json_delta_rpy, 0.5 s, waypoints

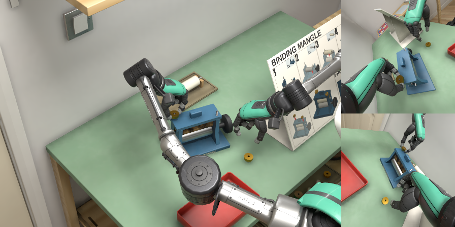R 454 23 923, 0 0 -100, 96 29 0, 26, tips 15 18 125, 16 75 126, 6 44 74, -10 40 66, -21 39 59. L 640 139 956, 1 0 -100, 10 99 0, 11, tips 15 -29 124, 15 -65 125, 7 -45 63, -10 -43 56, -22 -42 50. Base. Camera -108 850 1967, 52 -49 -70, -68 -74 1

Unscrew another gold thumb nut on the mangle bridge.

{"right": {"position": {"x": 0.0, "y": 0.1, "z": 0.0}, "thumb": {"thumb_x": 0.1, "thumb_y": 0.4, "thumb_z": 0.0}, "index": {"index_x": 0.0, "index_y": -0.1, "index_z": 0.0}, "middle": {"middle_x": 0.0, "middle_y": 0.2, "middle_z": -0.3}, "ring": {"ring_x": 0.0, "ring_y": 0.3, "ring_z": -0.7}, "little": {"little_x": 0.5, "little_y": 0.0, "little_z": -0.2}}, "left": {"position": {"x": -0.6, "y": 0.4, "z": 0.0}, "rotation": {"roll": 0.1, "pitch": 0.0, "yaw": 14.8}, "grip": 0.00, "thumb": {"thumb_x": 1.1, "thumb_y": -11.9, "thumb_z": -3.0}, "index": {"index_x": 2.0, "index_y": 13.6, "index_z": -3.8}, "middle": {"middle_x": 0.0, "middle_y": -0.1, "middle_z": 0.0}, "ring": {"ring_x": -0.1, "ring_y": -0.3, "ring_z": -0.2}, "little": {"little_x": 0.4, "little_y": 0.0, "little_z": -0.1}}}
